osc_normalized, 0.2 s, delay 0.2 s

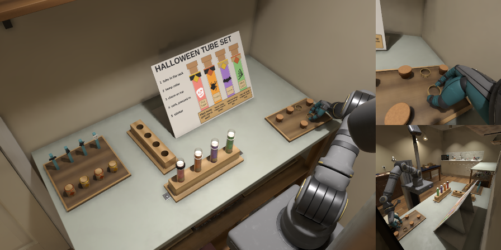R 384 -450 20, 38 33 -87, 66 -75 0, 15, tips 13 19 104, 13 56 105, 5 36 59. Base. Camera -69 493 960, 55 -39 -74, -57 -82 0

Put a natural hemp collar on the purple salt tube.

[0.002, 0.086, 0.150, 0.001, 0.000, 0.096, 1.00, 0.000, 0.000, 0.000, 0.000, 0.000, 0.000, 0.000, 0.000, -0.008, 0.000, 0.000, 0.000]
